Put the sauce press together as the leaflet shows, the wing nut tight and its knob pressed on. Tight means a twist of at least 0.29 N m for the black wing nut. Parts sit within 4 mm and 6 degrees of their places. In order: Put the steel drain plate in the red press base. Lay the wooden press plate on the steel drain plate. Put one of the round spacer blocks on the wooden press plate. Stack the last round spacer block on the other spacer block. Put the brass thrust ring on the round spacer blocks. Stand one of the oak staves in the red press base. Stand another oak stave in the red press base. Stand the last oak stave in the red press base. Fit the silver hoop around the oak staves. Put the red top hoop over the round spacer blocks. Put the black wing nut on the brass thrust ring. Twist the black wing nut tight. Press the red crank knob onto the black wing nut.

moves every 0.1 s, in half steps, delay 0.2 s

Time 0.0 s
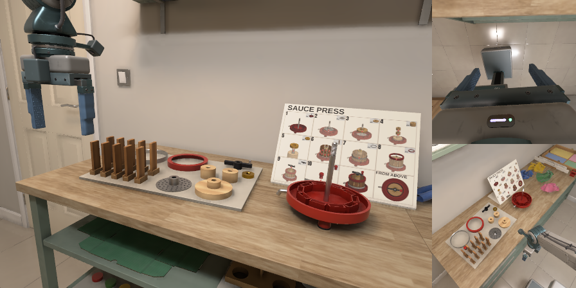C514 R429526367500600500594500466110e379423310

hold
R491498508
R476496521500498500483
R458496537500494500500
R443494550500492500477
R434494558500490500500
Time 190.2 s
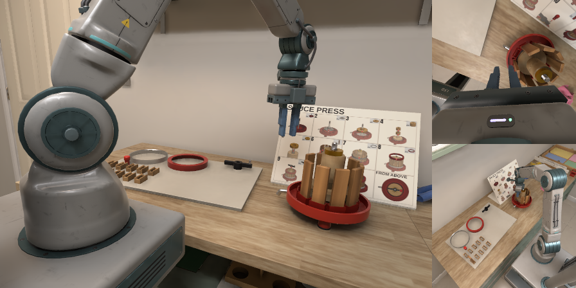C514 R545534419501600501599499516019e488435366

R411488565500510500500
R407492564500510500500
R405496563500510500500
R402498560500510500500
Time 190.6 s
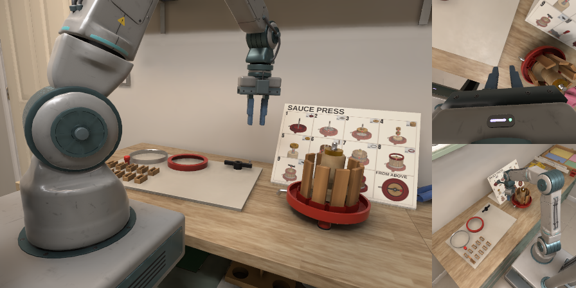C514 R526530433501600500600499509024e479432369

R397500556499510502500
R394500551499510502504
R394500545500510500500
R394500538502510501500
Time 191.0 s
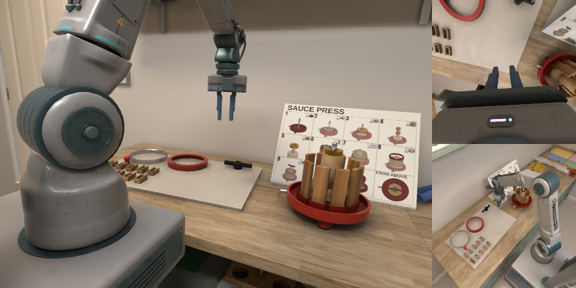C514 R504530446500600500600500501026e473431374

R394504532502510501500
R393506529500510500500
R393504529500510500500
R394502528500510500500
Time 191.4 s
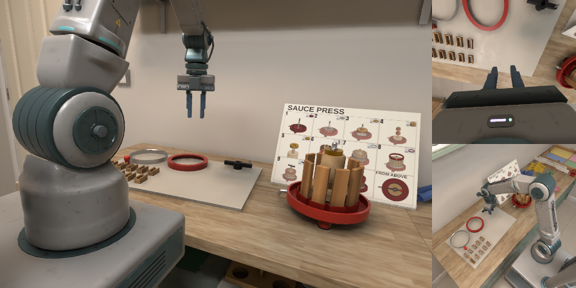C514 R481530453501600500600499493028e466431377

R392502525499510502500
R389502522501510503500
R387502517502510501500
R387504510500510500500
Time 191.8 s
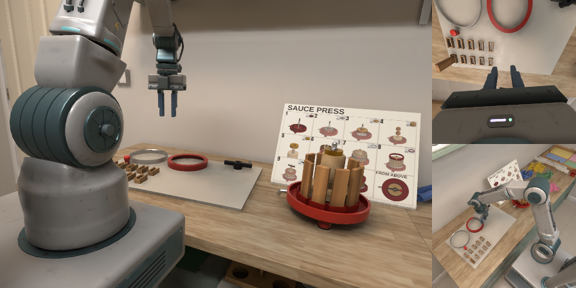C514 R458531459500600500599500485028e459431381

R388508507500510500500
R391514505500508500500
R389520505499508502500
R389526503501510503500
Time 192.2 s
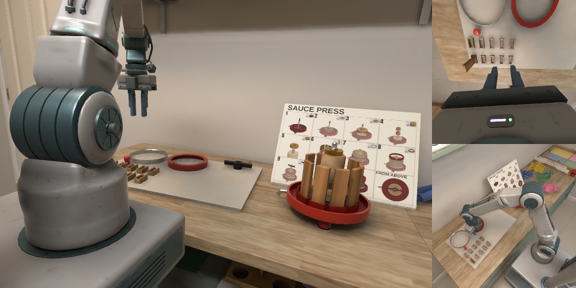C514 R434532461501600500598499478028e452433385

R394534500502510501500
R401542498500510500500
R418554498500510500500e468528540
R442560497500508500500
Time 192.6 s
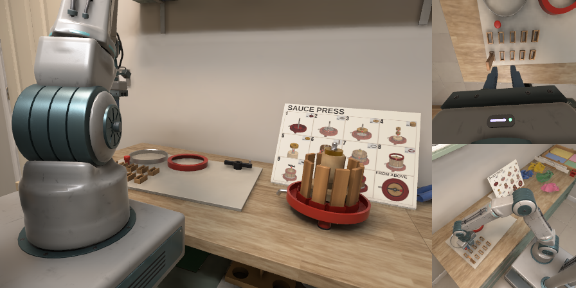C514 R410539462501600500596500471028e444436391

R467552497
R484538499
R494520498
R501508498
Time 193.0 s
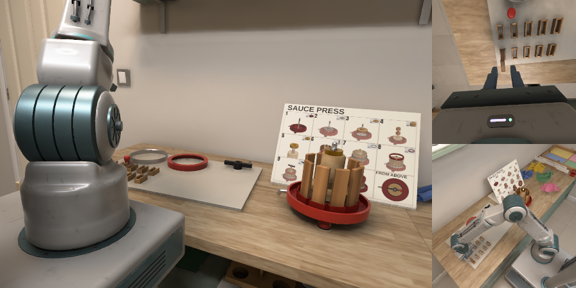C514 R399550461501600500594499467028e437442399

hold
hold
hold
R500498500
hold
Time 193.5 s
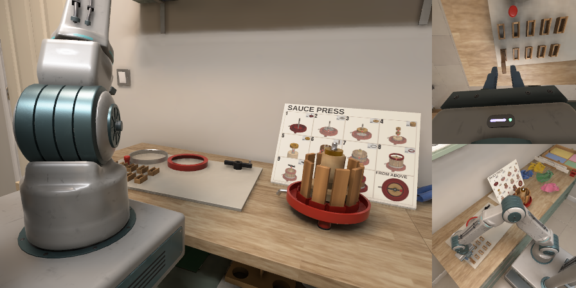C514 R399552461501600500594499467028e436443400

hold
R500512500
R502524501
R502530501
R501530498
R501528498
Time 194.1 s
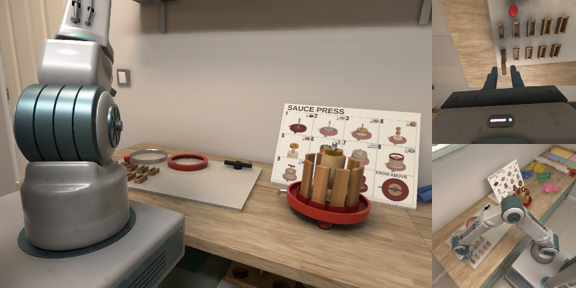C514 R399555461501600500594499467028e436444401

R501524498
R500514500
hold
R500500500
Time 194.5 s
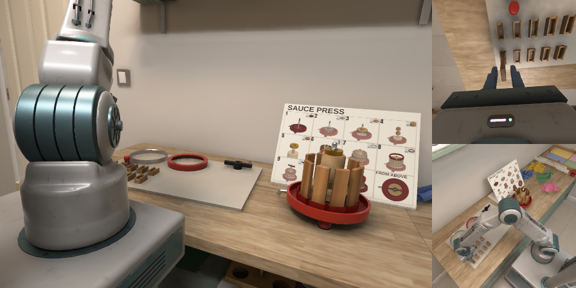C514 R399561461501600500594499467028e435446404

R500500500500500500472
hold
hold
hold
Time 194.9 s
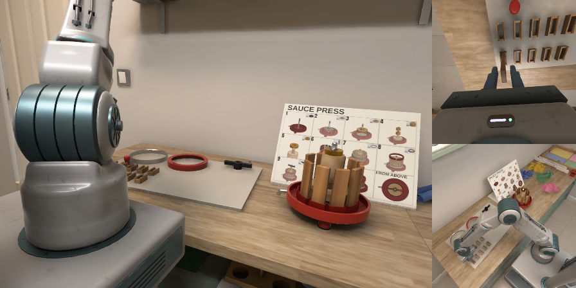C514 R399561461501600500594499467012e435447404

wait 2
R500476500
R500454500
R511438498
R528436497
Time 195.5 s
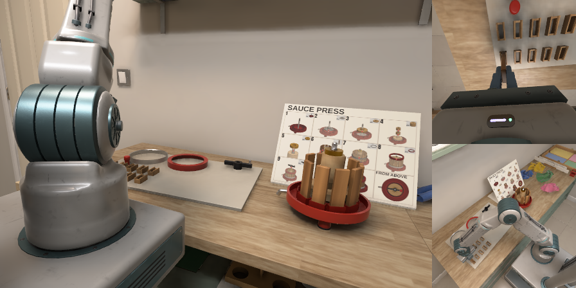C514 R399560461501600500594499467009e435446403

R555442500
R580448500499502502500
R596456503
R604462505
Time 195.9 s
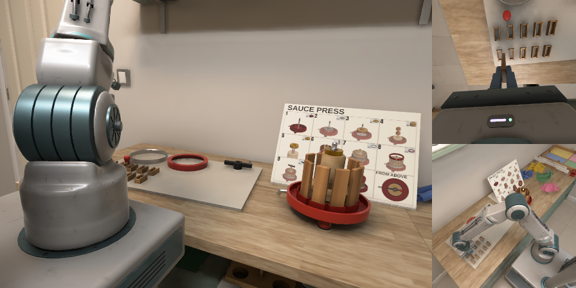C514 R405547461501600500594499467009e440440396

R604470503
R605472502
R609478495501502498500
R611484491
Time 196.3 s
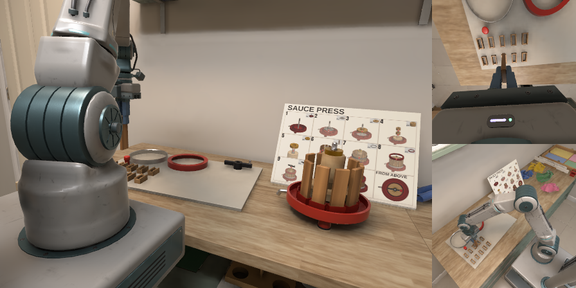C514 R426538462500600500594500466009e449435389

R609490488
R609494488
R608496486
R606494485500502500500
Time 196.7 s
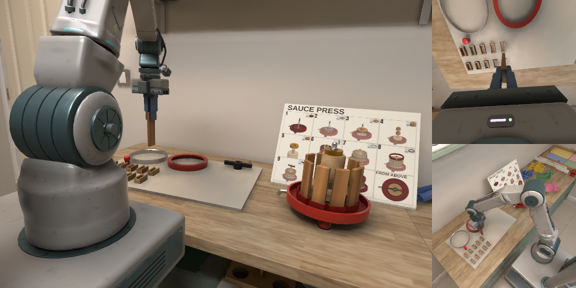C514 R450534460500600501594500465009e456432383

R609496482
R611498478
R606496472
R601492469
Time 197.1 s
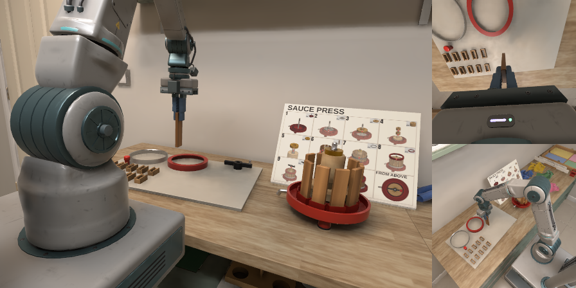C514 R473533457500600500593500464009e463432380

R598490466
R599492462498502499500
R601494458
R599494455
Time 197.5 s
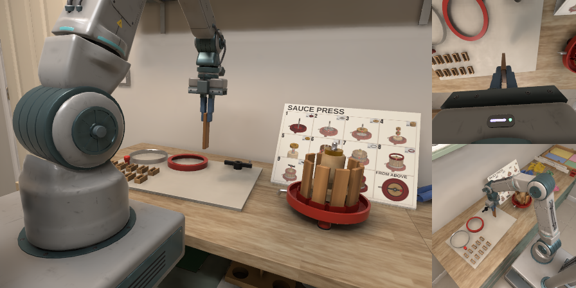C514 R496532450500600501593500464009e469432377

R598492455
R596494454501502498500e537506483
R596500452e541508486
R597508450
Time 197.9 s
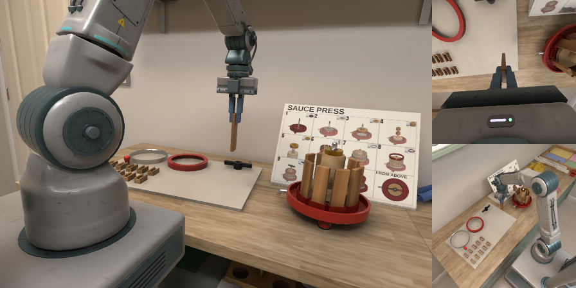C514 R517531441500600500593500464009e475432375

R596514448
R596520448500502500500
R592528447
R584538450
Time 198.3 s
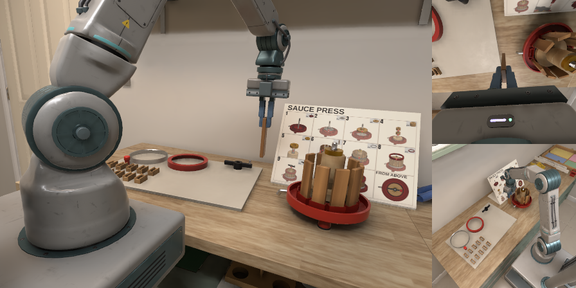C514 R538532430500600500593500463009e484435372

R573546459
R559550469
R535546482
R513536492
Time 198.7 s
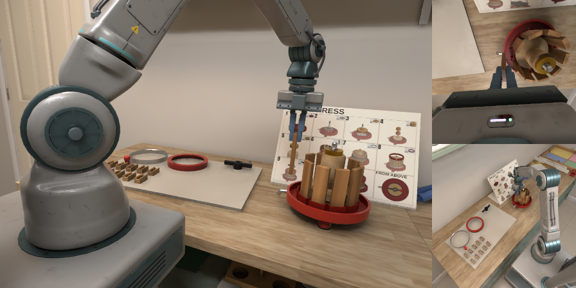C514 R556540420500600500593500462009e495440372

R503520497
hold
hold
hold
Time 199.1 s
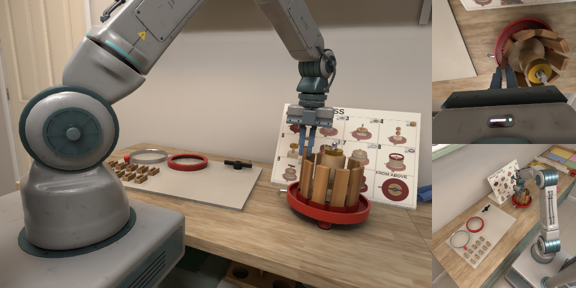C514 R561548417500600500593500462009e500444373

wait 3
R500502500
R502506501
R501510503
R501510503
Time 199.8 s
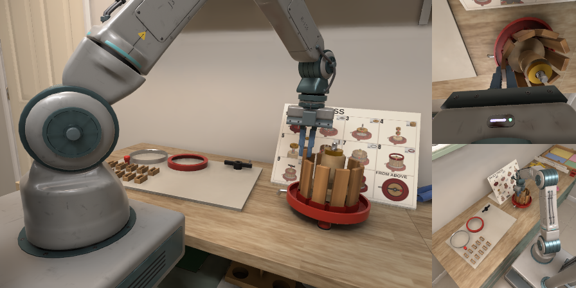C514 R561548417500600500593500462009e500444373

R500510500
R500510500
R500510500
R498510499
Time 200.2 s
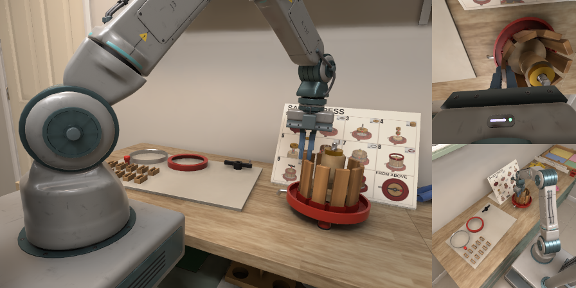C514 R561550417500600500593500462009e501445373

R498512499
R500510500
R500508500
R500508500
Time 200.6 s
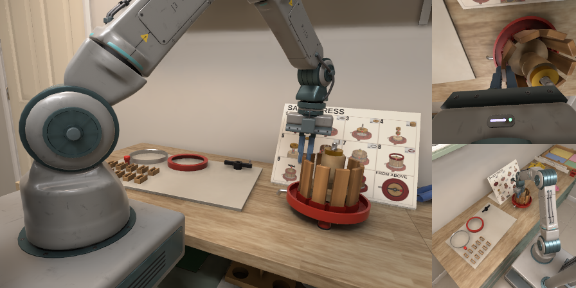C514 R561553417500600500593500462009e501446374

R501510498
R501510498
R501512498
R502500501
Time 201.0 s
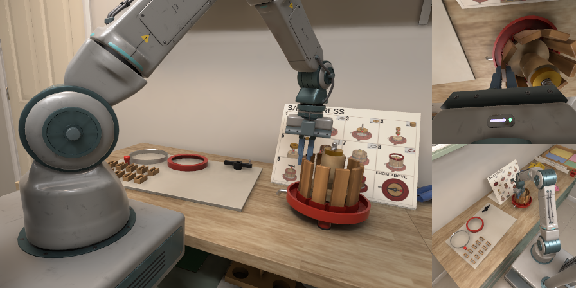C514 R561554417500600500593500462009e502446374

R500500500
hold
hold
hold
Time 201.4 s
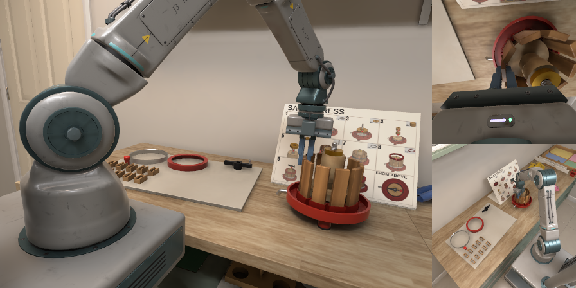C514 R561554417500600500593500462009e502446374

hold
R500500500500500500514
R500500500500502500511
hold
R500484500500500500500
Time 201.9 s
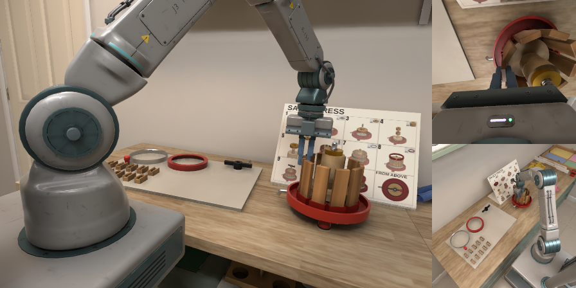C514 R561554417500600500593500462022e502446374

R498460499
R493442502
R488436504500498500500
R471440516500494500500
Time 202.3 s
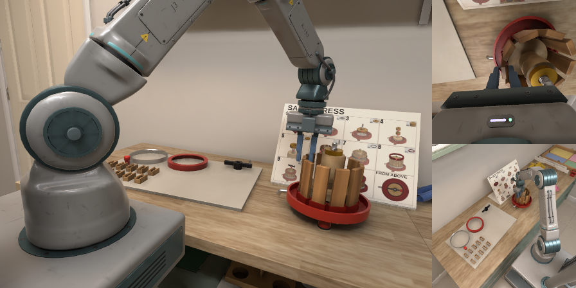C514 R561550417500600500592500462020e501445373

R449446531500490500500
R428458543500488500500
R416472550500488500500
R409484552500486500500
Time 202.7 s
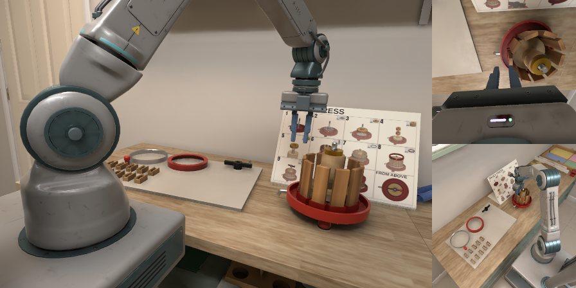C514 R555537420500600500594500465020e493439371

R406494555499486502504
R406502555499486502500
R409508552500488500500
R406510553500488500497
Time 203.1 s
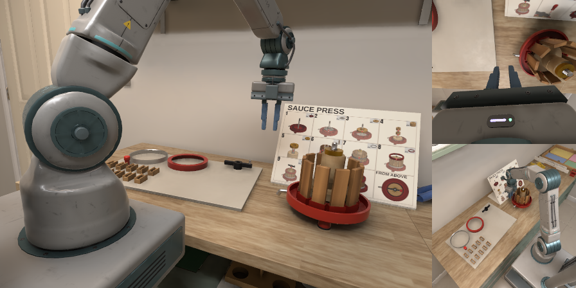C514 R536533432500600500597500475021e484435373

R400516553500486500500
R399520555500486500500
R403522556500488500500
R407520555499488502500
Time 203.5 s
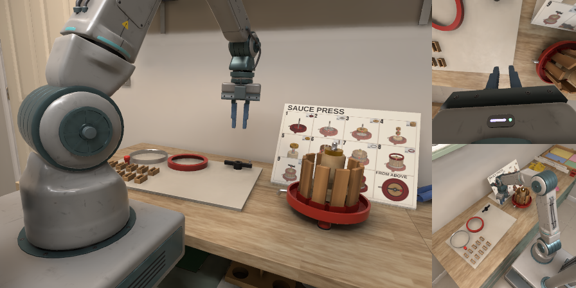C514 R515536443501600500599499485021e477434377

R407518555501486503500
R406518555502486501500
R406522553500486500505
R406522555500486500500
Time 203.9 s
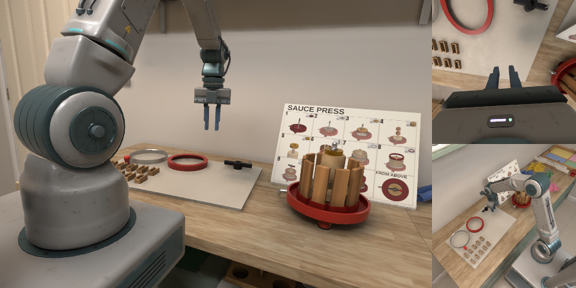C514 R495540455500600500600500494021e473435383

R407520555500488500500
R410516554502488501500
R410518554502486501500
R408520553500486500500
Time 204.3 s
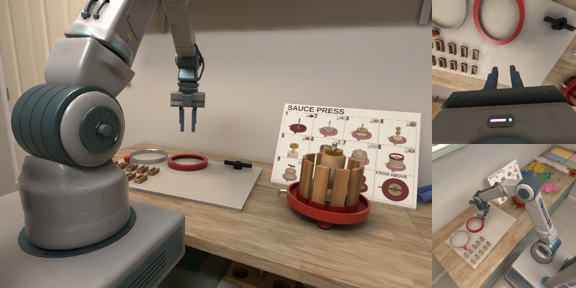C514 R474545467500600500600500504026e468439393

R404522554500486500500
R402524552500486500503
R407526551502488501500
R411528552502488501497
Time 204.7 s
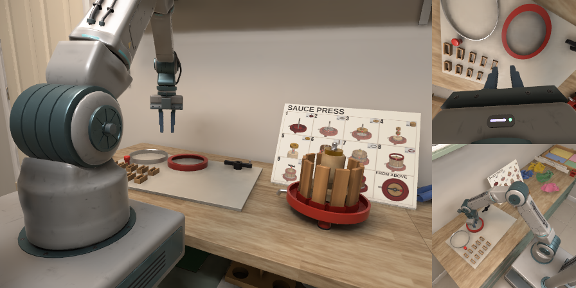C514 R454549479500600500599500515026e461446403

R413534551500486500500e468552552
R412540548500486500500
R412544548502486501500
R420554543502488501500
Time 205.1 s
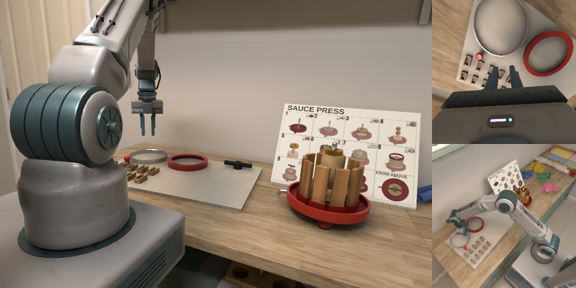C514 R434555490500600500597500524024e453456415

R435566535502488501500
R458566526
R480554516500496500500
R496534507
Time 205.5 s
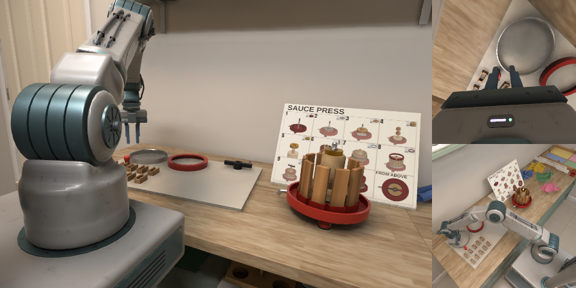C514 R417567499500600500594500533024e444470425

R501516503
hold
R500500500
R500500500
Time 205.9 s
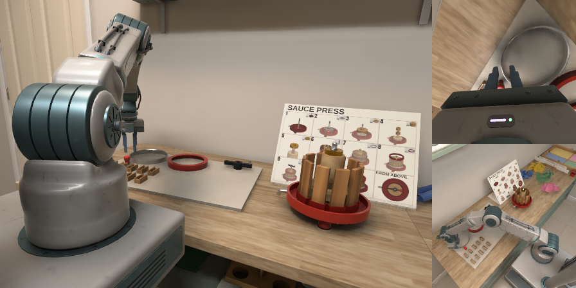C514 R414575502500600500594500535024e442476428

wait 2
R497512501
R492522504
R492526504
R495522503
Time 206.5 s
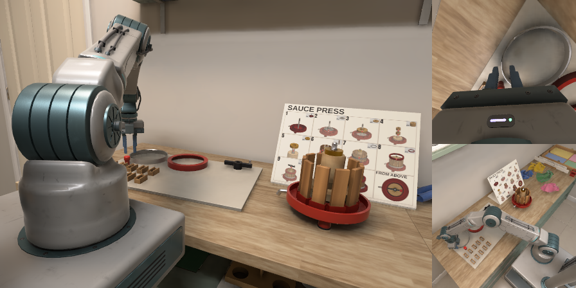C514 R414577502500600500594500535024e442477429

R497514501
hold
hold
R500500500502500501476
